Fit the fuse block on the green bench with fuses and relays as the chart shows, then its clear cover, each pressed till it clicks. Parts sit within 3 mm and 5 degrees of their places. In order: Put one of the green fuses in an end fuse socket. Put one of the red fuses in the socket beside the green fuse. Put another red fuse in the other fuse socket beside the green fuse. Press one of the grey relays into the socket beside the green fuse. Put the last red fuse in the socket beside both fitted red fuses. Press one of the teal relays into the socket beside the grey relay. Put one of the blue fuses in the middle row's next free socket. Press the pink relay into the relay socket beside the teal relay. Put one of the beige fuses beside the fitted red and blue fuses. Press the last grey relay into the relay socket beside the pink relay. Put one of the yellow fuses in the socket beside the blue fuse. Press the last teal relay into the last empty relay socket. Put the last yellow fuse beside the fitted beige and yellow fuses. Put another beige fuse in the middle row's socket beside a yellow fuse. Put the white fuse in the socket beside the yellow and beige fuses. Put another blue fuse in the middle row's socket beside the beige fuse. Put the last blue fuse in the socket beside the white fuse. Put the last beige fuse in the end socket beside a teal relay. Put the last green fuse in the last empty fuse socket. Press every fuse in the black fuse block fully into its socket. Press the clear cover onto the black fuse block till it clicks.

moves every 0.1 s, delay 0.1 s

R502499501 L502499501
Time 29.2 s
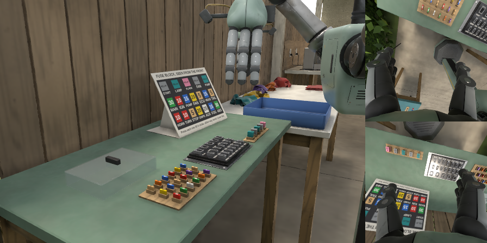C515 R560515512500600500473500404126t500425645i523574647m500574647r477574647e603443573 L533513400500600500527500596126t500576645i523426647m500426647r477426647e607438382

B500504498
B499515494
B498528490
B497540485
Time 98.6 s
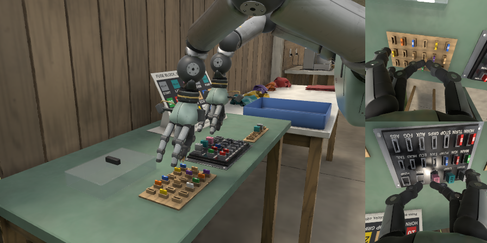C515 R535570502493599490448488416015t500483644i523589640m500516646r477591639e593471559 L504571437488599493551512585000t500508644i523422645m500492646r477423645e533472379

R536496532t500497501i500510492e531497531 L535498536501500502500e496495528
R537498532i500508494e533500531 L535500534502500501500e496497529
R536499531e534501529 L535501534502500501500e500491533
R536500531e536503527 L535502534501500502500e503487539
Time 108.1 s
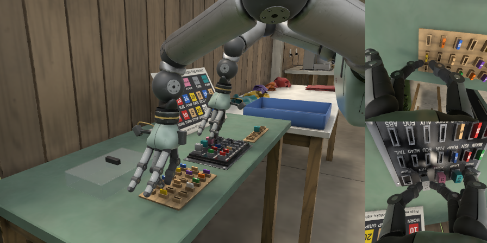C515 R531576502483599496449488415009t500486644i523579645m500512646r477585642e588477556 L488581407494599490552511585009t500515645i523402633m500487646r477401633e536480363

L502508502
Li500496496
L502500500r500496496
hold
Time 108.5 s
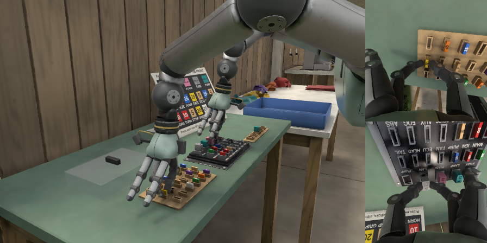C515 R531576502483599496449488415009t500486644i523579645m500512646r477585642e588476556 L488585407494599489552512584009t500515645i523401632m500487646r477402633e535481363

L501499500
hold
Li500496496r500496496
R502500501
R502500502 L502499502
hold
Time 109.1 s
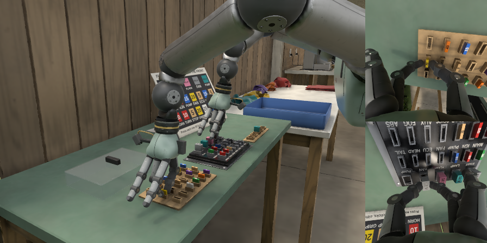C515 R531576502483599496449488415009t500486644i523579645m500512646r477585642e589477557 L488585407494599489552512584010t500515645i523402633m500487646r477402633e535481364

R502499502 Li500496496r500496496
R502499501e499497497
hold
R501500500 L501498500t500497500m500502500r500495496
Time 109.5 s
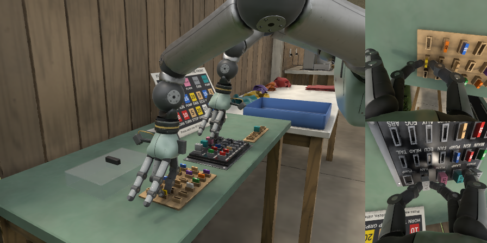C515 R531576503483599496449488415009t500486644i523579645m500512646r477585642e589476556 L488585408494599489552512584010t500515645i523402633m500487646r477402633e535481364

R501503500 L501497500t500495500i500495496m500504500
R502504500 L501497501
R504502499 Lt500495500m500504500
R504501499499500499500 Lt500499500m500504500
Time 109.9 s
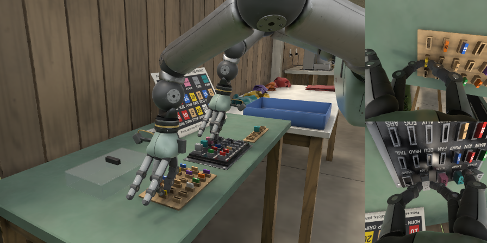C515 R532577502483599496449488415009t500486644i523579645m500512646r477585642e588476556 L488584408494599489552512584003t500511645i523399631m500490646r477399630e535480364

R501501501497500495500 Lt500497498m500504498
R498502502496500493500 Lt500488494i500501501m500517491r500501501
R498503502496500493500 Lt500480489i500504504m500528483r500505504
R498504502497500495500 L501497500t500477487i500508506m500531479r500508506
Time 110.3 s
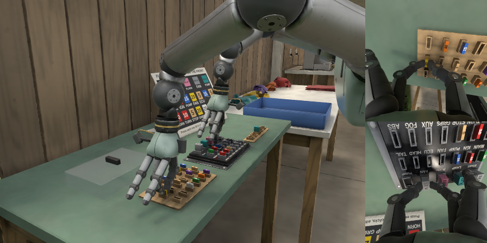C515 R531578502492599491448488416009t500486644i523579645m500512646r477585642e588478556 L488584408494599489552512584000t500510644i523400631m500493645r477400631e535481364

R500505501 L502493500i500508506m500531480r500507506
R501507500 L502490500t500479488i500506505r500506505
R502508500 L501488501i500507504r500507504
R502509501 L500487501i500507504
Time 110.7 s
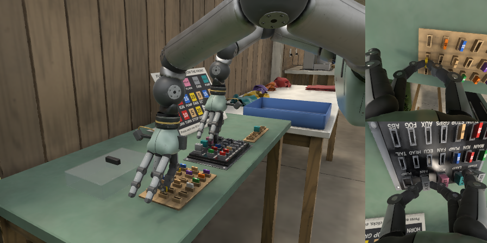C515 R531578503493599490447488416009t500486644i523579645m500512646r477585642e587479556 L489581408493599490552512584000t500509644i523408638m500493645r477408638e536479363

R502511501 L500488501
R502511500 L500491501i500507504r500499499
L500495501i500507504
R503510499
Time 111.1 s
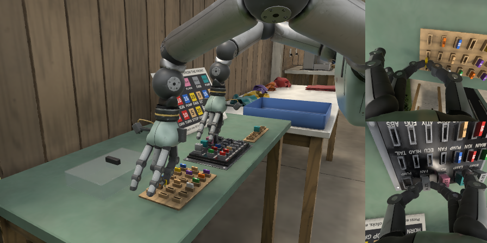C515 R530579503493599490447488416009t500487643i523579645m500513645r477585642e587480556 L488577408494599490552512584000t500509644i523415642m500493645r477416643e536478363

Li500505502
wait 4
L500499500
hold
L500500501
hold
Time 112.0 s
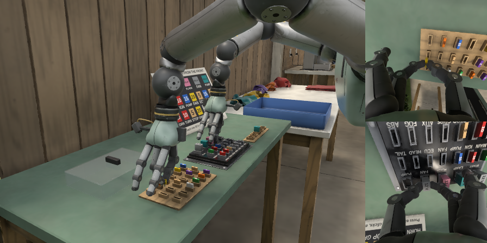C515 R531579503493599490447488416009t500487643i523579645m500513645r477585642e587480556 L488577408494599489552512584000t500509644i523422644m500493645r477416643e536478363

R502508500t500518492i500499500m500471485 L500499501
R502506500t500508497m500487495 L502495503
R502503500t500499500i500501500m500499500 L504491506
R502500500i500501500m500500501 L510489515500500501500
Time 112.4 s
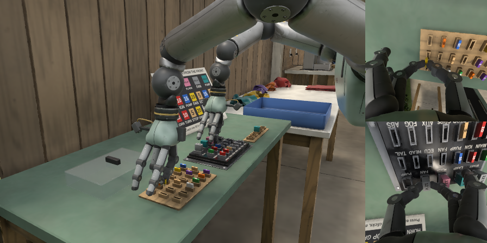C515 R531579503493599490447488416009t500486643i523578645m500513646r477585642e587480556 L488577408494599489552512584000t500509644i523422644m500493645r477416643e536477363

R502497500t500499500m500501500 L517489525501500501500
R502491500 L523490534501500502500
R503484501t500499500m500501499 L526491540501500502500
R509481506 L527493543501500502500e494491525
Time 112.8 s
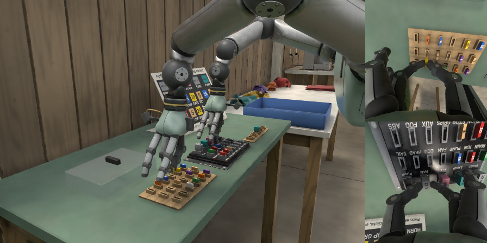C515 R531577503494599490447488416014t500484644i523579645m500515646r477585642e588478557 L496572420491599491552513585000t500509644i523422644m500493645r477416643e535474368

R517484512t500498500i500506496m500502500r500505497 L528495544502500502500e494491528
R523487517t500497501i500513492m500502501r500509494 L528496546502500502500
R527489520i500517489m500502501r500512491e522491520 L528498545501500502500
R530492522i500516489r500509494 L528499545501500502500
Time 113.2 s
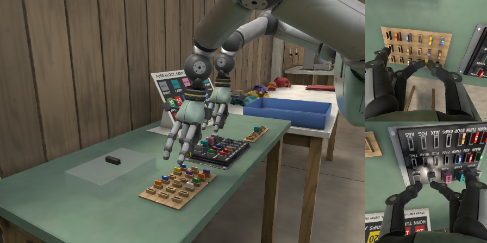C515 R538570508493599490447488416017t500482644i523587640m500517646r477590639e597474564 L507570440488599493551513585000t500509644i523422644m500493645r477416643e533470381

R532494522t500498500i500512492m500501500r500508494 L528500544502500502500
R531497522m500501500r500507494 L527501542502500502500
R530499522t500499500i500504497 L528501543
R531501522 L528502543502500502500e501499543
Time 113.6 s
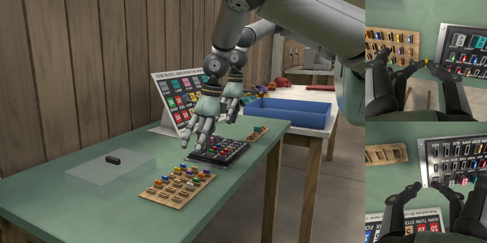C515 R552568518493599490447488416020t500480644i523601630m500518646r477600632e609474575 L519570459485599494551513585000t500509644i523422644m500493645r477416643e531470399

R531502523i500501499r500502498e530503519 L528504542502500502500e506495544
R532502522e531504518 L527506541502500502500e510492546
R533503521e532506518 L525507539502500502500e510497545
R531505520 L520509531
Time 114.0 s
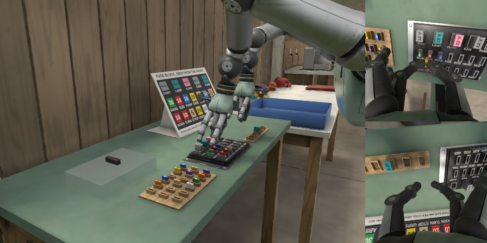C515 R565569528493599490448488416020t500480645i523602630m500518647r477602629e624475584 L531573478482598496550513585000t500509644i523422644m500493645r477416643e535467419

R529507520 L513511522501500501500
R527510518 L506511512
R526514515 L503510504
R517517509 L501506500
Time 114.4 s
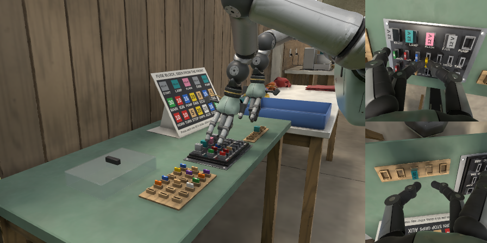C515 R578574537493599490448487416020t500480645i523602629m500518647r477602629e638482590 L536578487481598497550513586000t500509644i523422644m500493645r477416643e536471427

R507518503
R501515500
R500511499 L500500498
R500505499
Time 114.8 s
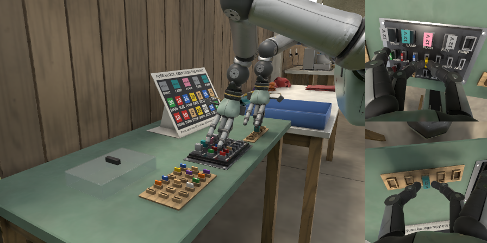C515 R581581539493599490447488416020t500480645i523602629m500518647r477602629e638486591 L536579487481598497550512586000t500509644i523422644m500493645r477416643e536471427

hold
hold
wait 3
R500499498
R500499497e496496498 L500499498
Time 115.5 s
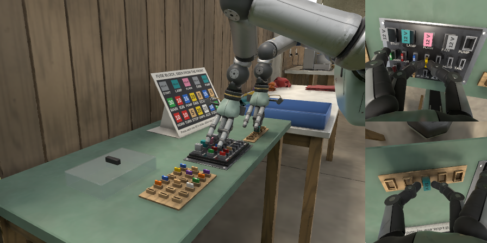C515 R581582539493599490447488416020t500480645i523602629m500518647r477602629e638486591 L536579487481598497550512586000t500509644i523422644m500493645r477416643e536471427

hold
hold
L501499498
hold
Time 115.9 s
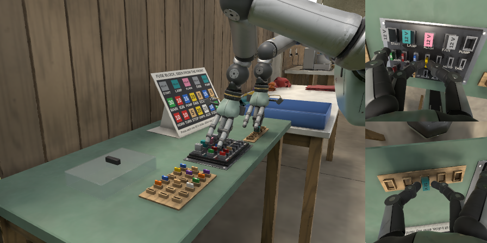C515 R581582539493599490447488416020t500480645i523602629m500518647r477602629e638485591 L536579487481598497550512586000t500509644i523422644m500493645r477416643e536471426

Rt500502500m500498500 L501500499
R500498498t500504500m500495500 L501502499
L501503499
Rt500504500m500495500 L501503499
Rt500504500m500495500 L502503498
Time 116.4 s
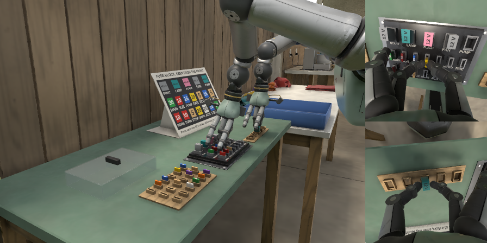C515 R581582538493599490447488416014t500483645i523602629m500515647r477602629e637485591 L536580487481598497550512586000t500509644i523422644m500493645r477416643e536472427

Rt500505498i500499501m500491496r500499501 L503501497
Rt500514494i500495504m500478489r500496504 L503500497499501499500
Rt500522489i500494505m500467480r500494505 L501500499497500495500
Rt500522488i500494505r500494505 L499501500495500491500
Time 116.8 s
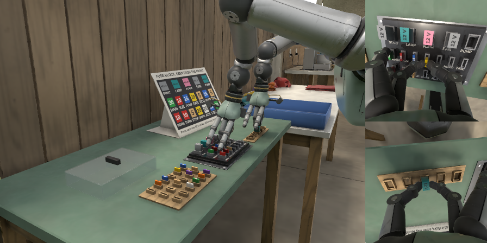C515 R581582538493599490447488416010t500484644i523600631m500512646r477601631e637485591 L537580487482598496551513585000t500509644i523422644m500493645r477416643e535473427

Rt500523489i500494505m500467481r500494505 L498502500495500491500
R501498499t500522489i500494505r500494505 L498504500496500493500
R501494499i500493505r500493505 L498507500
R500490499i500493504 L499508500
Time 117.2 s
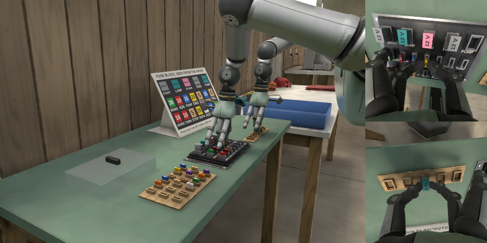C515 R581581539493599490447488416009t500485644i523593637m500512646r477594636e638484591 L536581487493599490552512584000t500508643i523422644m500493645r477416643e535475429

R500486498 L500507499t500481490i500501501
R500484499i500495503r500496503 L500505499
R500484499i500493504r500495503
R500485499
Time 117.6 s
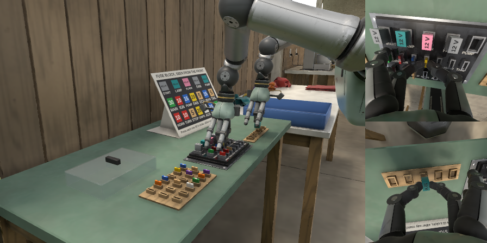C515 R581575538493599490447488416009t500485644i523586641m500512646r477589640e640482590 L536582487493599490552512584000t500508643i523422645m500493645r477416643e535475430

R500491499i500496502r500499500
Ri500498501r500499500
Ri500498501r500498501
Rr500496502
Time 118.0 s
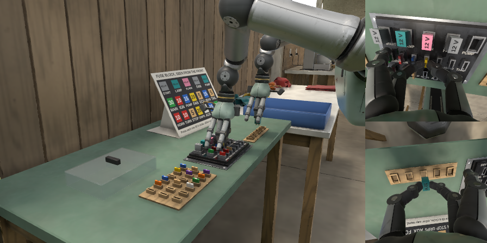C515 R581572538493599490447488416009t500485644i523581644m500512646r477585642e640481590 L536582487493599490552512584000t500508643i523422645m500493645r477416643e535475430

R499498498 L500504499t500487494m500522488r500497498
R498493498 L500503499t500497499m500506498r500499500
R493489496i500499500r500497501 L500501499t500501500m500500501
R484488489501500501500 L500499499m500499500
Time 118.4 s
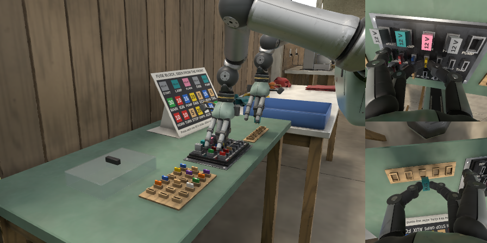C515 R579570538493599490447488416009t500485644i523580645m500512646r477581644e639480590 L536582488493599490552512584001t500509644i523422645m500491646r477416643e535475430

R475489482501500502500e472484487 L500495498t500501500
R467491477501500502500i500499500r500498501 L499486497t500501500m500500499r500501501
R463493475502500503500 L496479493500500500500t500502500i500495498r500497498
R462497473502500503500 L486478481i500494497m500499500r500496498
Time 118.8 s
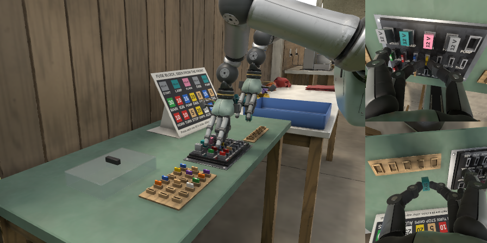C515 R567566531491599491448488416009t500485644i523578645m500512646r477579645e629475585 L535578487493599490552512584002t500511644i523422645m500490645r477416643e536474429

R463499473502500503500 L477482470t500502501i500486492m500498501r500493496
R463501473501500503500e462495475 L472489464t500502501i500483489m500497501r500488492
R463504474501500503500 L469493462t500502501i500484489r500492494
R466508477502500503500 L470496461i500488491r500489491
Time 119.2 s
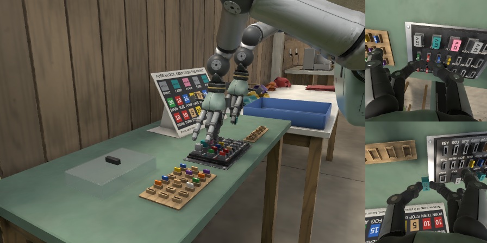C515 R548567518487599494448488415009t500485644i523578645m500512646r477578645e607471572 L522571472493599490552512584007t500513645i523405635m500488646r477408638e533468412

R469512480501499503500 L470498460t500502500e498497469
R477513485501499503500 L470500461i500496497
R486513491 L471502462t500501500i500498498
R494511496 L472506462r500494495
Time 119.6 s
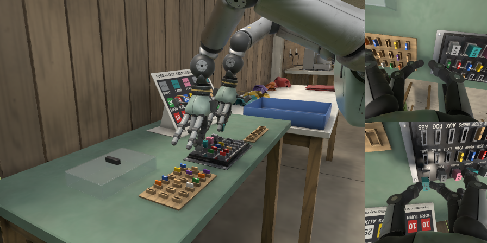C515 R537573511484599496449489415009t500485644i523578645m500512646r477578645e596474564 L509572455494599490552512584009t500514645i523398629m500488646r477404635e532468398

R500509498 L473510463r500494495
R501504499 L475515467r500494495
R501501500 L480517475e494517487
L489519485i500497498r500497497e492521493
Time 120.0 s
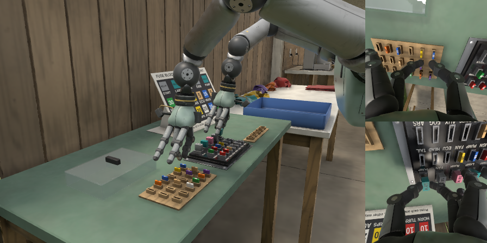C515 R537575511484599496449488415009t500485644i523578645m500512646r477578645e595476564 L498577442494599490552512584009t500514645i523401633m500488646r477400631e532471390

L497518496
L500513501i500496496
L501507501r500497497
L502503500i500498498
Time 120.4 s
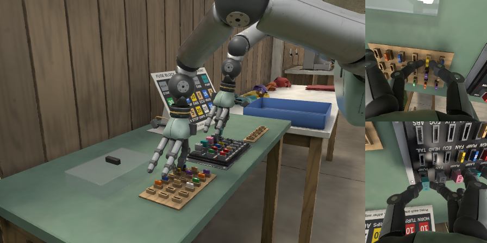C515 R537576511484599496449488415009t500485644i523578645m500512646r477578645e595476564 L496584440494599490552512584009t500514645i523398630m500488646r477400632e529478388

hold
hold
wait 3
R502499501 L502498501
hold
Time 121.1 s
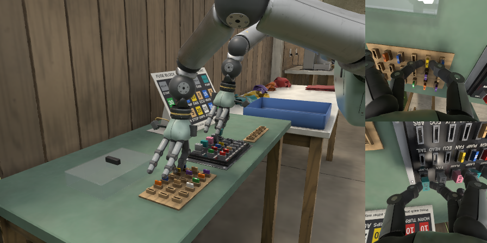C515 R537576511484599496449488415009t500485644i523578645m500512646r477578645e595476564 L496585440493599490552512584009t500514645i523397629m500488646r477400631e529478388

hold
R501500500
hold
R501500500 Lt500498500m500502500r500498498
R502503500 Lt500495500m500504500
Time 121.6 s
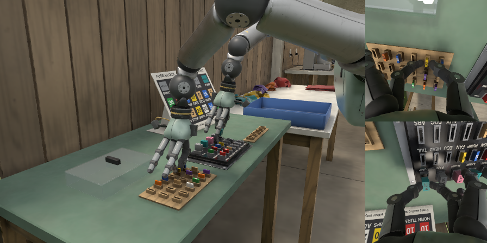C515 R537576511484599496449488415009t500485644i523578645m500512646r477578645e595476564 L496584440493599490552512584009t500514645i523397629m500488646r477400631e529478388

R502505500 L501498500
R504504499 L501495500t500495500m500504500
R504502499500501499500 L501491500t500498500m500505500
R501501500498501496500 L502489500t500494498i500502502m500510496r500498498
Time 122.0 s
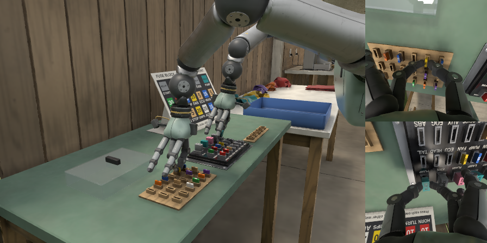C515 R537577511484599496449488415009t500485644i523578645m500512646r477578645e595477564 L496583440493599490552512584002t500511645i523397629m500490647r477401632e529477388

R499502502496500494500 L502488501t500486493i500505504m500522488r500501500
R498503502495500493500 L501488501t500478487i500506505m500532478r500503503
R498504502496500494500 L500490501t500478487i500506505r500505504
R500506501e496503497 L500494500t500477487i500506505m500532479r500505504
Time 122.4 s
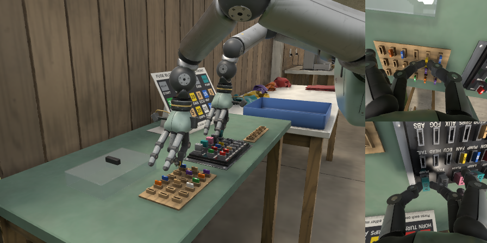C515 R536578511492599490447488416009t500486644i523578645m500512646r477578645e594479564 L497578440493599490552512584000t500509644i523402633m500493646r477404635e530475387

R501508500 Li500506505r500505504
R501509500 Lt500478488i500507505
R502510500 Li500507504r500503502
R502511500 Li500507504
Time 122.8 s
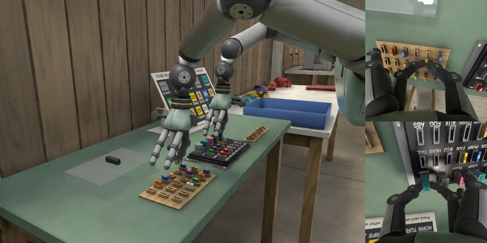C515 R536579511493599490447488416009t500486643i523578645m500512646r477578645e593479564 L497577440493599490552512584000t500509644i523410639m500493646r477409639e530474387

R501511500 Li500507504r500502501
Li500507504r500502501
Li500507504r500503501
Lr500504502
